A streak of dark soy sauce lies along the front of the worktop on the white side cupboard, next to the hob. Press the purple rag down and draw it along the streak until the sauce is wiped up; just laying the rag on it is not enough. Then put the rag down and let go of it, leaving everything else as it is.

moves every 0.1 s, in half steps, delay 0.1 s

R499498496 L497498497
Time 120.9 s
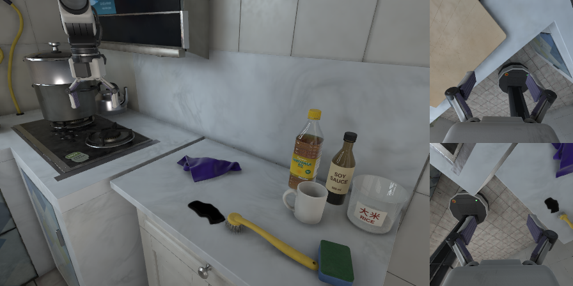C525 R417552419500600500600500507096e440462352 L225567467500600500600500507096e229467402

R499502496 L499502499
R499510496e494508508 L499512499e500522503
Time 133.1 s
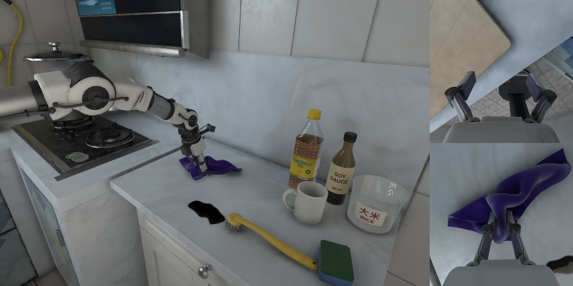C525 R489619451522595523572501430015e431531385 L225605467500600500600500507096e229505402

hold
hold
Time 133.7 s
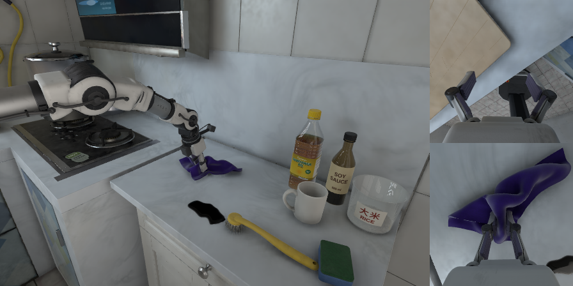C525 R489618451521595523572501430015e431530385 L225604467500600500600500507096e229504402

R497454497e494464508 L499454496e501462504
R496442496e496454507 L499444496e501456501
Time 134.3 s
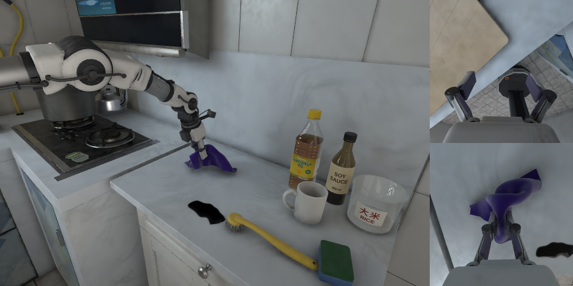C525 R489602451522595523572500431015e431515385 L225587467500600500600500507096e229489402

R497448497e496460507 L499452499e501462504
R497448497e496460507 L499452496e503462503
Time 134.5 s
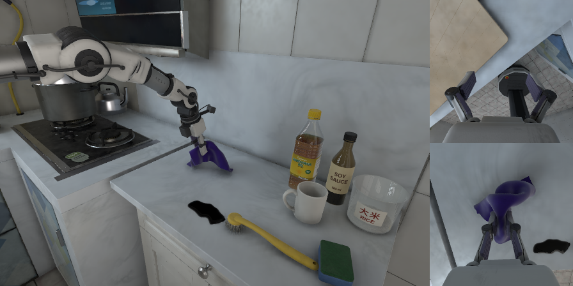C525 R489598451522595522572500431015e431511385 L225584467500600500600500507096e229484402

R496452496e496464507 L499456496e501466504
R496464496e493474510 L497466497e501474507
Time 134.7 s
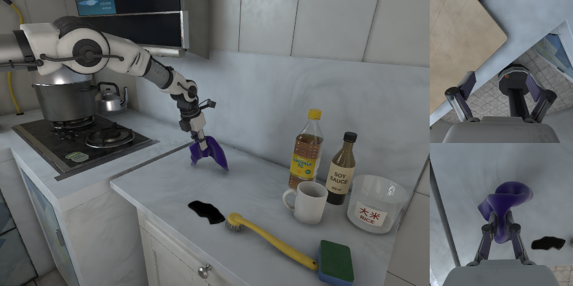C525 R489594451522595522572500431015e431506385 L225579467500600500600500507096e229480402

Re494490511 Le501490507
L499496499
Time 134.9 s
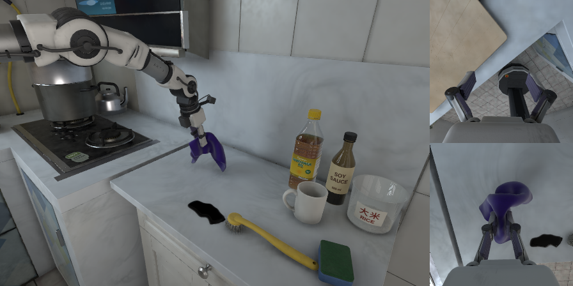C525 R489591451522595522572500431015e431504385 L225577467500600500600500507096e229477402

hold
hold
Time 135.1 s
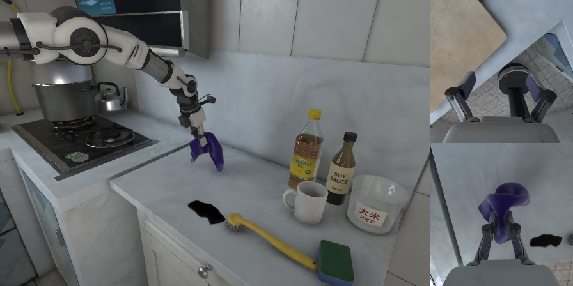C525 R489592451522595522572500431015e431504385 L225578467500600500600500507096e229477402

hold
hold
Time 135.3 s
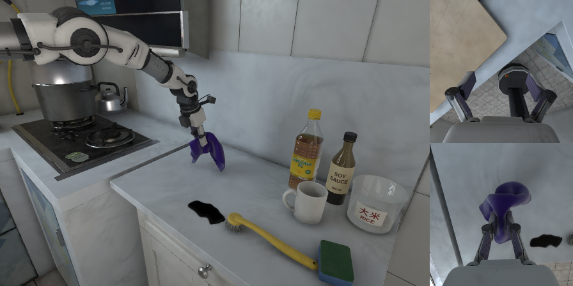C525 R489592451522595522572500431015e431504385 L225578467500600500600500507096e229477402

hold
hold
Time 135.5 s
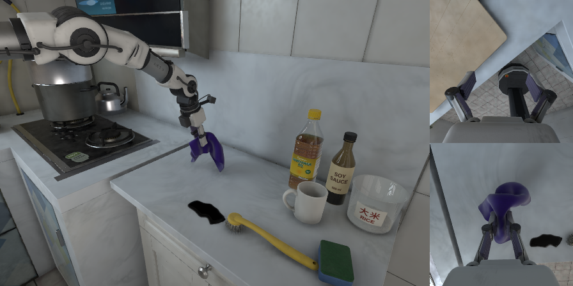C525 R489592451522595522572500431015e431504385 L225577467500600500600500507096e229477402

hold
hold
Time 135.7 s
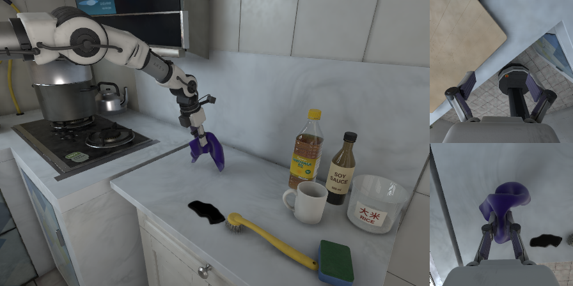C525 R489592451522595522572500431015e431504385 L225578467500600500600500507096e229477402

hold
hold
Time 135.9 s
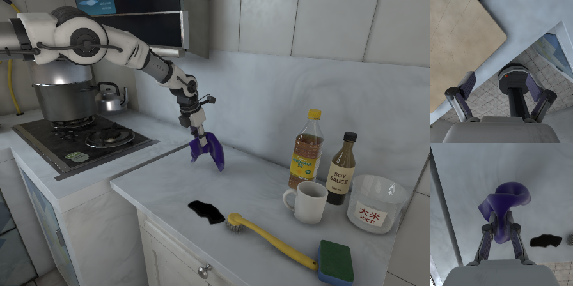C525 R489592451522595522572500431015e431504385 L225577467500600500600500507096e229477402

hold
R485496487499500501500 L497498497
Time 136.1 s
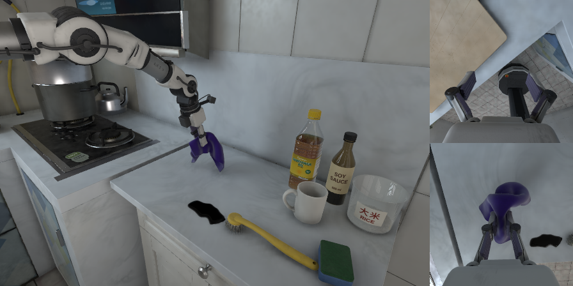C525 R489592451522595522572500431015e431504385 L225577467500600500600500507096e229477402

R471498478497500503500
R461500471496500504500
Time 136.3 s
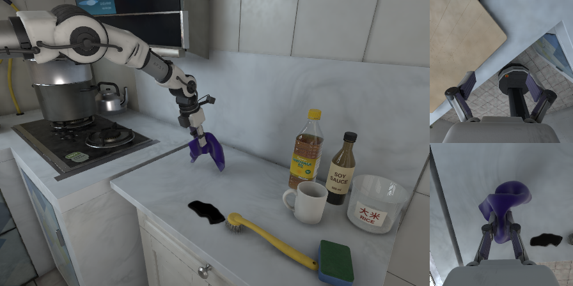C525 R487592450521595522572500431015e432501384 L225577467500600500600500507096e229477402

R460500466496500504500
R459504462494500506500
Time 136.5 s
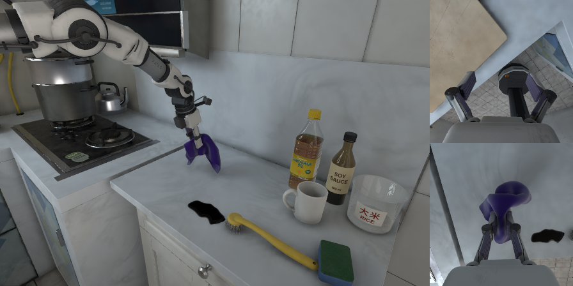C525 R482593446519596520572500430015e433498381 L225577467500600500600500507096e229477402

R457506461493500507500
R459508459490498507500
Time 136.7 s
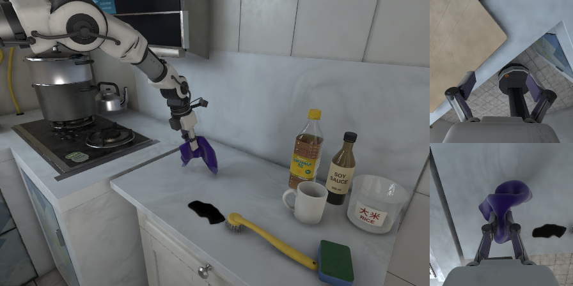C525 R479594444518597519572500430015e435495378 L225577467500600500600500507096e229477402

R460510455493498507500
R464514454493500507500
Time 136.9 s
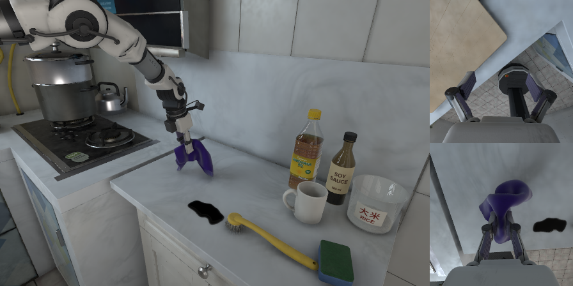C525 R476595440516597516572500431015e437494375 L225577467500600500600500507096e229477402

R470518451493500507500
R477520450491500508500
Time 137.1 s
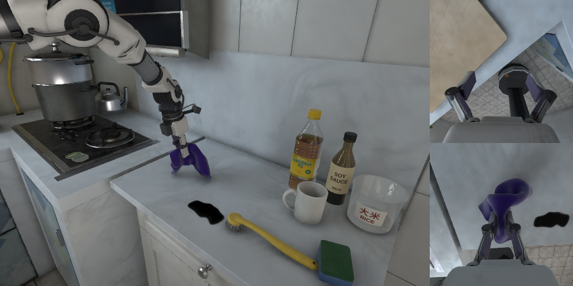C525 R473597435513598514572500430015e439494372 L225577467500600500600500507096e229477402

R483522450491500508500
R489524447491500508500
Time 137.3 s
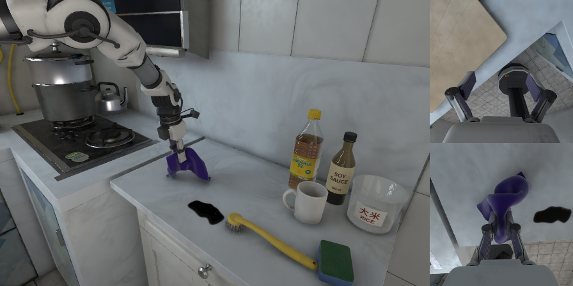C525 R471600431511599511572500430015e440495369 L225577467500600500600500507096e229477402

R496526449493498507500
R500528448493498507500
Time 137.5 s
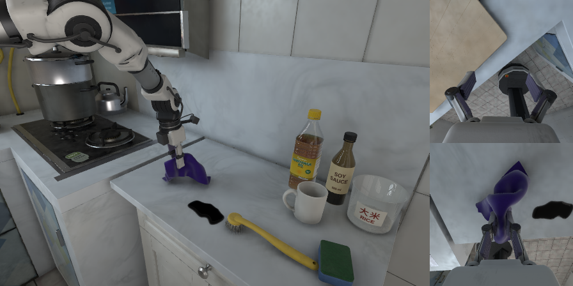C525 R471603426508599509572500430015e442496366 L225577467500600500600500507096e229477402

R507528446491500505500
R511528448491500505500
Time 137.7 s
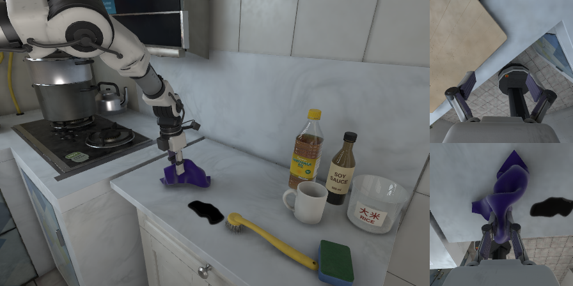C525 R472606421506600506572500431015e444498364 L225577467500600500600500507096e229477402

R514526451493500507500
R515526455494498506500
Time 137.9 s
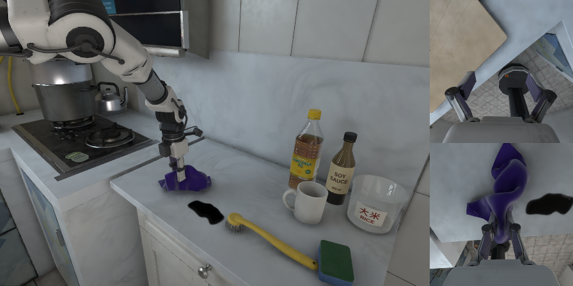C525 R473609417504600504572500430015e445501363 L225577467500600500600500507096e229477402

R518524458494498506500
R519522462496500504500
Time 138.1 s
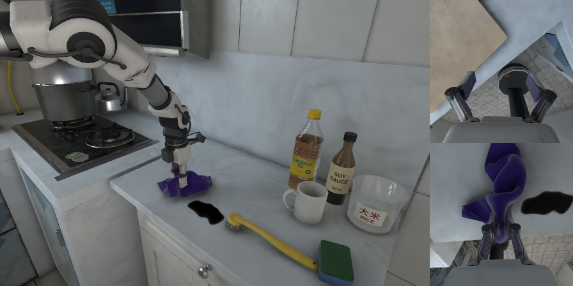C525 R475612413501600502572500431015e445503363 L225577467500600500600500507096e229477402

R516518468494500503500
R509508480
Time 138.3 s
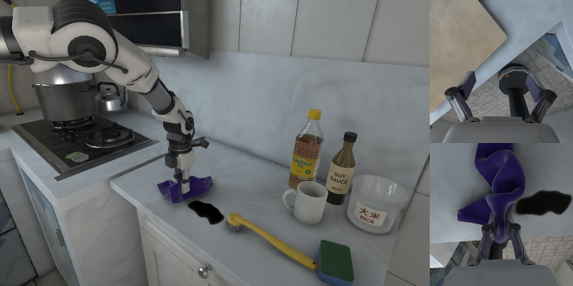C525 R478614410500600500572500430015e445504363 L225577467500600500600500507096e229477402

R502500490
hold
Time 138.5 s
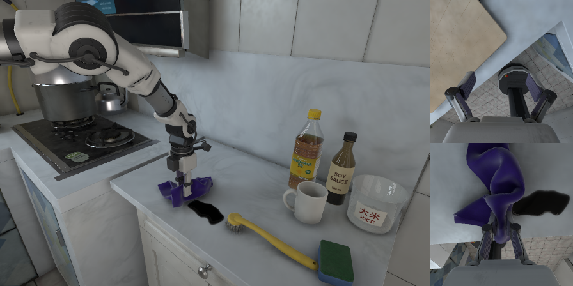C525 R478615409500600499572500431015e445505363 L225577467500600500600500507096e229477402

hold
hold
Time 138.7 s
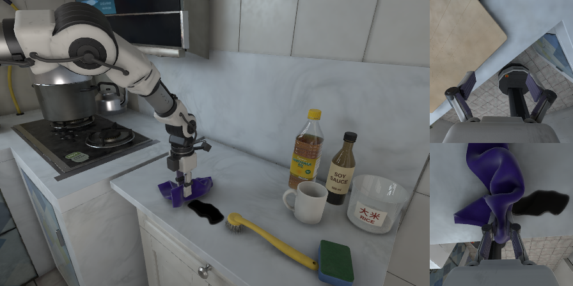C525 R478615409500600499572499431015e445505363 L225577467500600500600500507096e229477402

R496496496
R494494494
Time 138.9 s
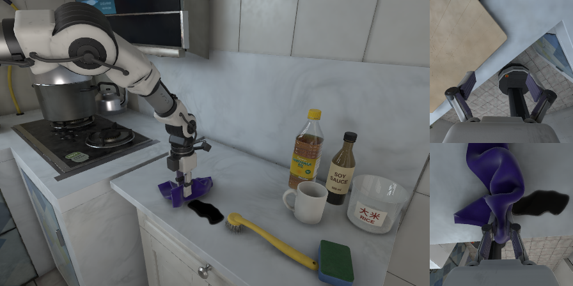C525 R478615409500600499572499431015e445505363 L225577467500600500600500507096e229477402

R493492493
hold
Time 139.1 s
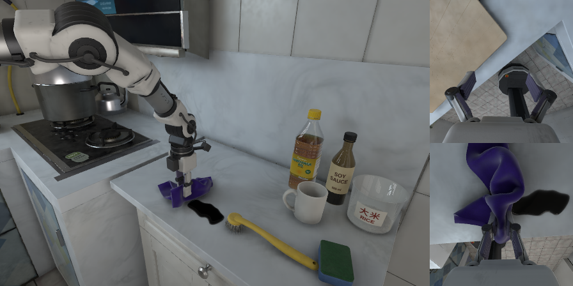C525 R478615409500600500572499431015e445505362 L225577467500600500600500507096e229477402

hold
hold
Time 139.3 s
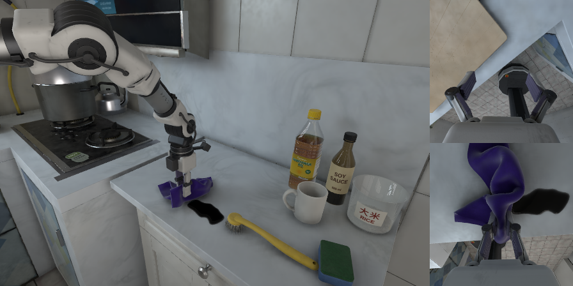C525 R478615408500600500572500430015e445504362 L225577467500600500600500507096e229477402

hold
R499496496
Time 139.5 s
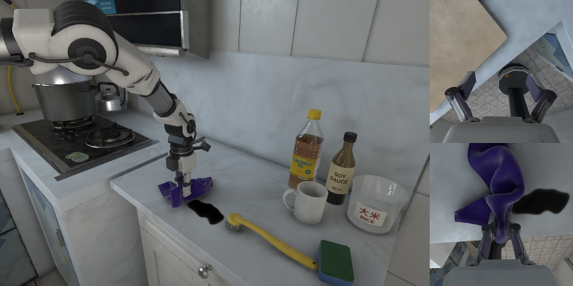C525 R478615409500600499572500431015e445504362 L225577467500600500600500507096e229477402

R499500496
R499502496
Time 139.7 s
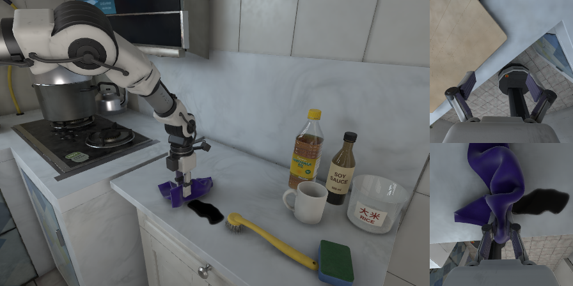C525 R478615409500600500572500431015e445505362 L225577467500600500600500507096e229477402

R499504496
R499502496
